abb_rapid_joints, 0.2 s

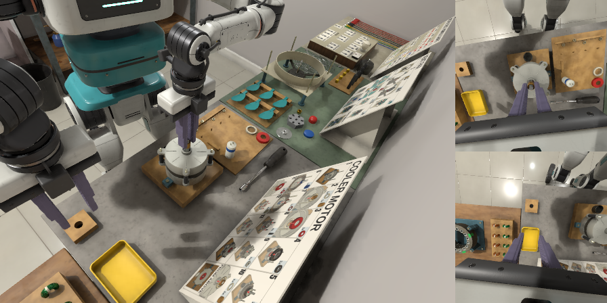R joints 103 47 -96 84 98 -94 30, 521 -287 200, 0 0 -100, -13 99 0, 39. L joints 90 11 -85 88 90 -95 88, 446 -6 154, 0 0 -100, -19 98 0, 19. Torso joints 369. Base. Camera 815 -254 654, -43 48 -76, 62 77 13
T_ROB_R: MoveAbsJ [102.6,46.8,-95.6,84.3,98.2,-94.3,30.0], vmax, fine, tool0;
T_ROB_R: g_MoveTo 39.5;
T_ROB_L: MoveAbsJ [89.8,10.9,-84.7,87.8,89.6,-95.2,87.9], vmax, fine, tool0;
T_ROB_L: g_MoveTo 19.0;
Set_torso [368.8];
Set_base [0.0,0.0,0.0];

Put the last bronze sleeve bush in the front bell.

T_ROB_L: MoveAbsJ [89.3,11.0,-85.0,87.9,89.1,-94.7,88.0], vmax, fine, tool0;
T_ROB_L: g_MoveTo 10.8;
Set_base [-0.1,0.1,0.0];
